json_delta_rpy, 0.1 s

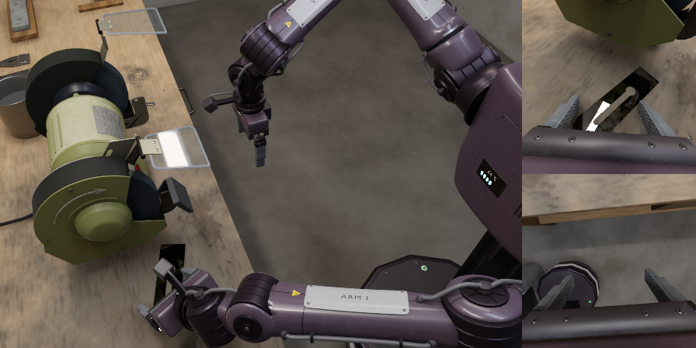R 463 -404 41, 0 0 -100, 0 -100 0, 110. L 737 -119 24, 31 -66 -68, -91 -42 0, 92. Camera 702 280 796, -23 -60 -77, -93 36 0

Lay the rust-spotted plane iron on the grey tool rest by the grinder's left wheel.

{"left": {"position": {"x": -0.8, "y": -0.5, "z": -2.4}}}
